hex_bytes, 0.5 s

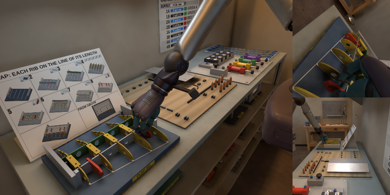R -31 386 519, -19 96 19, -71 0 -70, 1, tips 15 38 124, 24 54 125, 6 55 125, -10 43 56, -22 42 51. Base. Camera 444, -3 46 89, 100 7 0

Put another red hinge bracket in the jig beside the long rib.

80280381E800800800FBC7E776483181486482380984F81D800800800800800800800800800
